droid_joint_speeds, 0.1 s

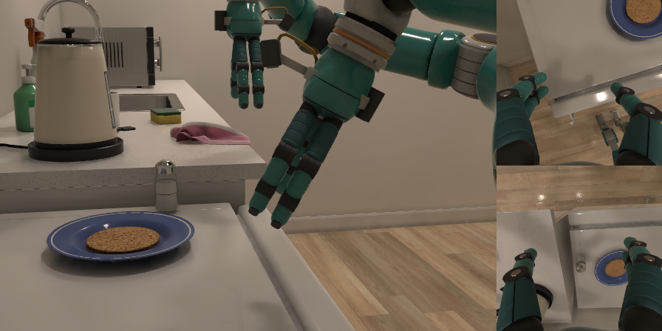R joints 115 64 -53 88 -81 115 144, 535 -207 194, 1 0 -100, 0 100 0, 126, tips 0 -74 146, 12 73 147, -12 73 147. L joints 107 75 -57 113 -98 84 -47, 567 188 136, 44 -11 -89, -34 -94 -6, 95, tips 0 57 145, 12 -55 146, -12 -56 147. Torso joints 382. Camera 695 717 286, -18 -96 -22, -98 18 0

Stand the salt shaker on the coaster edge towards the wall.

[0.00, 0.10, -0.25, 0.17, -0.12, -0.35, -0.12, 0.02, 0.000, -0.016, -0.020, 0.000, 0.008, -0.010, 0.000, 0.008, -0.010, -0.05, 0.00, -0.02, 0.00, -0.02, -0.04, 0.00, 0.24, 0.000, 0.000, 0.000, 0.000, 0.000, 0.000, 0.000, 0.000, 0.000, 0.014]
